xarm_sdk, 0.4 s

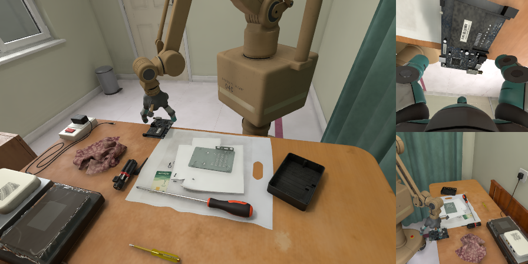R 566 -15 58, -11 -19 -98, 48 -87 11, 122, tips 0 -72 120, 62 36 120, -61 35 120. Camera 726 715 508, -32 -71 -62, -87 48 -10
arm.set_servo_cartesian([565.6, -14.6, 58.0, 173.4, 10.6, 27.9])
arm.set_gripper_position(778)
arm.move_thumb(0.0, -71.6, 119.6)
arm.move_index(61.6, 35.6, 119.7)
arm.move_middle(-61.4, 35.4, 119.7)

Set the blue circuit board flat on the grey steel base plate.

arm.set_servo_cartesian([557.2, -21.7, 60.0, 173.3, 11.4, 20.5])
arm.set_gripper_position(796)
arm.move_thumb(0.0, -72.4, 119.6)
arm.move_index(62.6, 36.8, 119.5)
arm.move_middle(-62.8, 35.9, 119.5)
